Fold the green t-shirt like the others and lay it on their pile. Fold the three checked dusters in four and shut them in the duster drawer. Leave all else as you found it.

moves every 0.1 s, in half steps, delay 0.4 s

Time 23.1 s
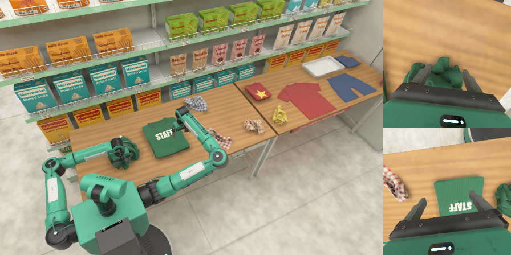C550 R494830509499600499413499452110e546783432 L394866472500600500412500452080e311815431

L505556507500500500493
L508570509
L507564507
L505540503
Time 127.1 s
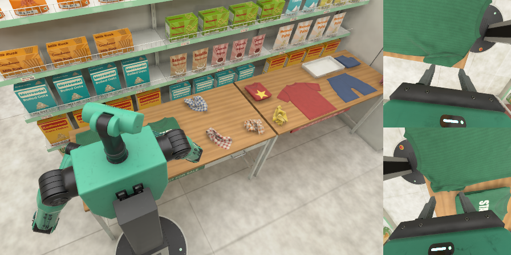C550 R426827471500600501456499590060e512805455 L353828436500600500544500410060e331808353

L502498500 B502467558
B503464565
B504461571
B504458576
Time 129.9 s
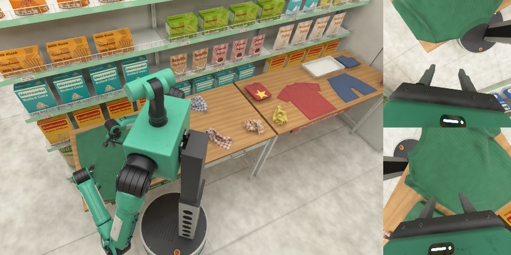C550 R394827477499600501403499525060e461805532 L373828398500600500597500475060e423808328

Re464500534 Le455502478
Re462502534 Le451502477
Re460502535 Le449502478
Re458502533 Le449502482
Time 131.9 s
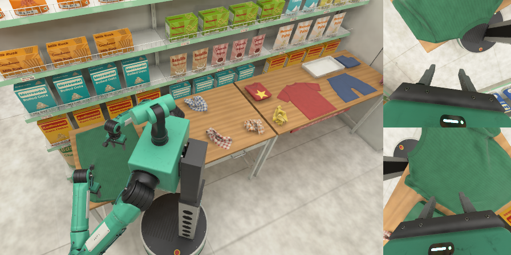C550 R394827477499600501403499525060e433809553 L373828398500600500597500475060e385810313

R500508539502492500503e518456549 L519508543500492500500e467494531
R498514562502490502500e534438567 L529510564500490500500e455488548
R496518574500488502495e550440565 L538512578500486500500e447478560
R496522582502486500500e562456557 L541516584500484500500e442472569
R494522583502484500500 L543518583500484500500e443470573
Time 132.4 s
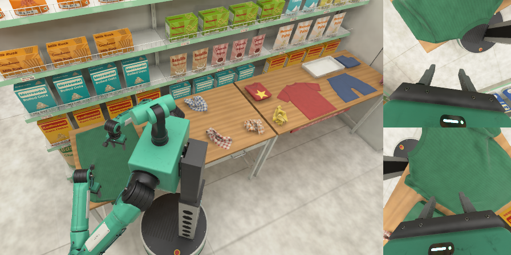C550 R394828478499600501403499524060e433808555 L374828399500600500597500476060e384810314

R492524581502484502500 L545522581502484500500e446468578
R490522584502486502500 L549524580502484500503e449466584
R491522587502486502500 L553522579502484500500e455464591
R491522589502484502500 L554522577502482500496e462464595
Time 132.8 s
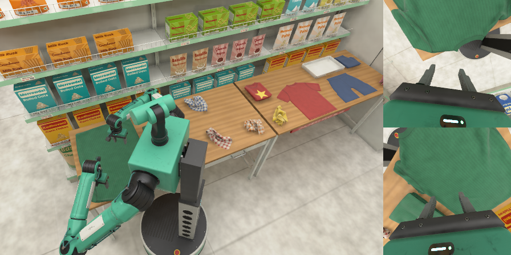C550 R393832493499600502401498515058e443796568 L381832415500600500599500486060e373806327

R491524589504482501503 L556524575500482500500e482490595
R489524588504484501497 L557526570500482500500e504522593
R489526588502484502500 L561524561502482500500e513532583
R491528589502484502495 L564524553502482500500e506510578
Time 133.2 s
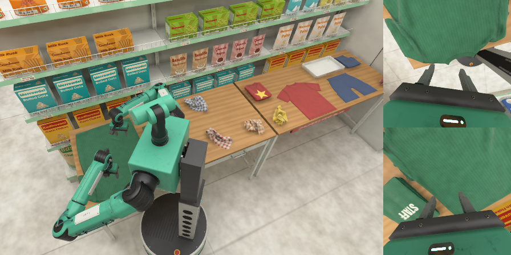C550 R390837512498600504400498503058e457790576 L391837432500600500600500498063e362799346

R491528589504484501500 L566524546502484500500e509508576
R489528588504484501500 L568524544502484500500e522522571
R487528588504484501500 L571528541502486500503e533536565
R485528589506484501500 L571528539500486500500e537538562
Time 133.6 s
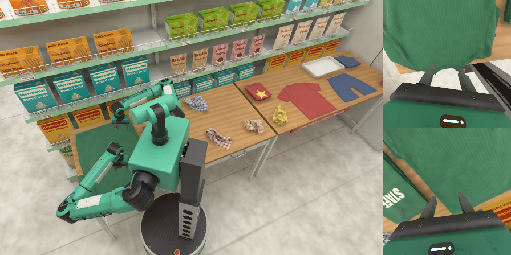C550 R388843532497600505400497491055e467784580 L403842448500600499599500511059e361801366

R487530588506484501503 L571532537500486500497
R486532584504484501496 L569532537502486500494
R484532583504484501500 L567532538502486500500
R484530581506484501500 L565532538500486500500
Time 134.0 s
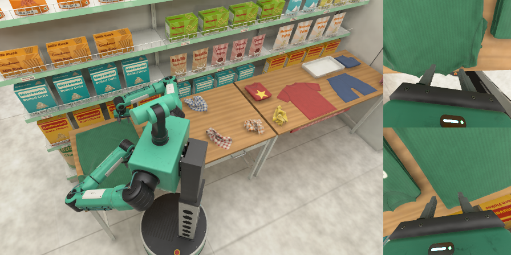C550 R385849551495600507402497478055e473780581 L418848458500600500597500523060e365805382

R486528572506486501500 L560530533500486500500
R488524562504488501500 L552526526502488502500
R491518547502492502500 L540520518502492500500
R494510532502494500500 L529512513500496500500
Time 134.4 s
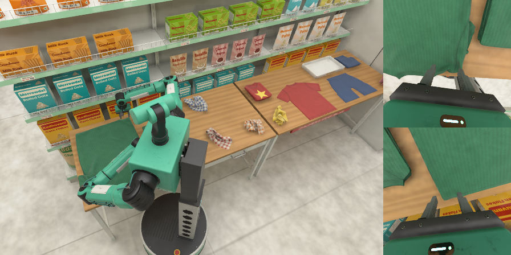C550 R382857571494599510406498467051e474780582 L432856466500600500594500534056e375813394

R497504515 L513506505500498500500
hold
hold
L502498498
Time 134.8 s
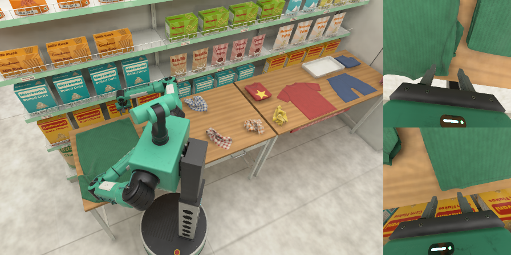C550 R380862584493599511409499459051e472782581 L443861473499600500591501541056e383818403

hold
hold
R501496496
R499496494 L499498496
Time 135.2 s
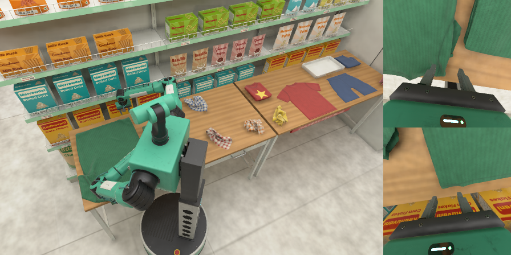C550 R379864587493599512410499457051e472782581 L445862474500600500591500542056e385819404

hold
L501500496
hold
hold
R509522502494500501503 L505522487500498502503
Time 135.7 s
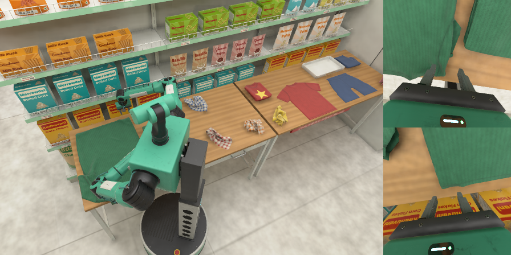C550 R379864587493599512410499457051e472783581 L445862474500600500591500542056e385819404

R514548507486500501497 L510548478499498504496
R515560505482500500500 L510562478497500507500
R511558502484500499500 L507562486499500506500
R506560501489498498500e480524490 L503562493499500504500
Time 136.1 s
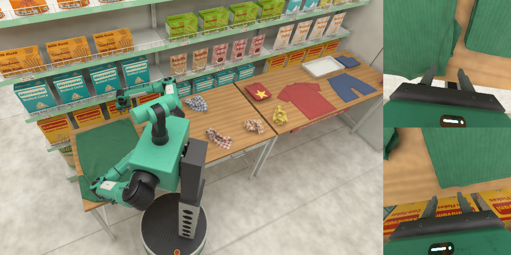C550 R379864587493599512410499457051e472783581 L445863474500600500591500542056e385819404

R502556498 L500558498
R502532498500500500500 L500536500
L502510498
hold
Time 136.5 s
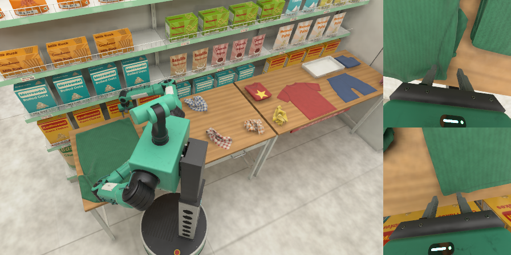C550 R381876588494600500410494457048e471787579 L447875470496600498590505543052e387823401

hold
R502498498
hold
L502500498
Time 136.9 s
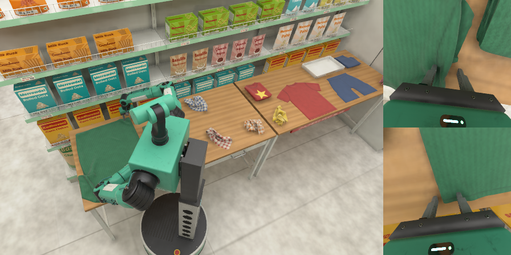C550 R381884588494600498410494457048e469790578 L446883470495600498590505543052e389825400

R502498498 L504500497
R502498498498500500500 L505500495500502502500
R502500498 L503500495
R502502498 L502502498500500500500
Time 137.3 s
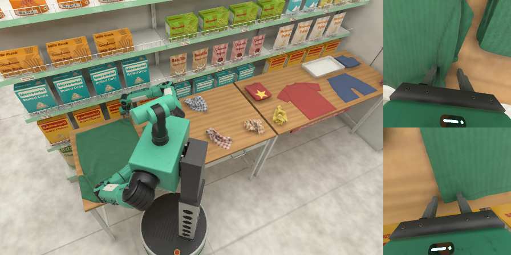C550 R381884588494600498410494457048e469790578 L446883470495600498590505543052e389825400

R502502498
R502502498500500500493 L500502498500500500492
R499500496 L497502496
R495498495500500500485 L495500495500500500492
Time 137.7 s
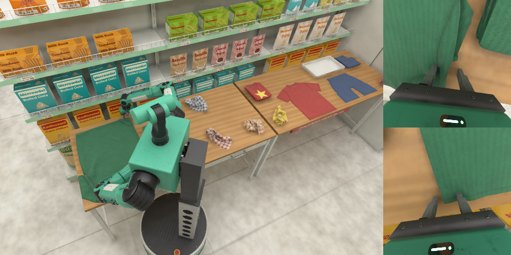C550 R381884588494600497410493457048e469790578 L447883470494600498591506542052e389825400

R493496495 L495498493
R493496495502500500479 L495500493500500500492
R495498495 L493500495
R495500493500500500490 L493500495500500500490
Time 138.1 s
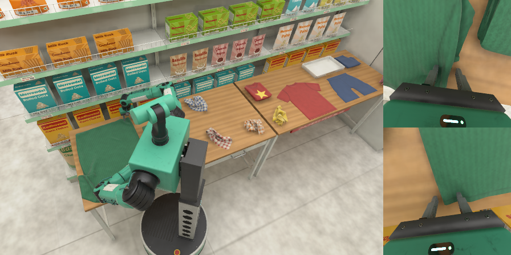C550 R381885588494600497410493457048e468791577 L446884470494600498590506542037e389825400

R493500493500500500490 L493502493500500500490
R493500495500500500494 L495502493500500500491
R495502495 L495500493500500500491
R495502495500500500495 L495502495500500500495
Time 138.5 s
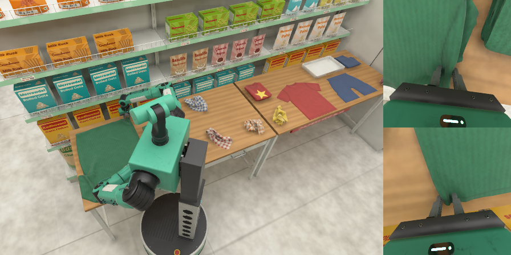C550 R379885587494600498410494457016e467791577 L445884469494600498590506542019e388824399

R493500493500500500495 L493502495
R493500493 L493502495
L495502495
R499502496
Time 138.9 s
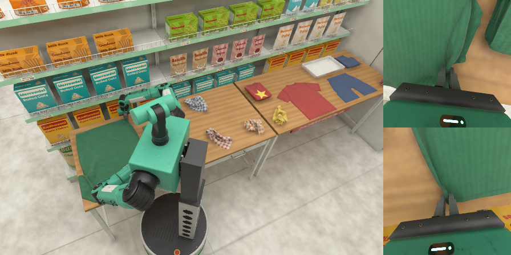C550 R378885586494600497410494457004e465792576 L443884468494600498590506542004e387824398

R502502498500500500490 L499502496500500500490
hold
hold
R502492498502500500500 L499492496
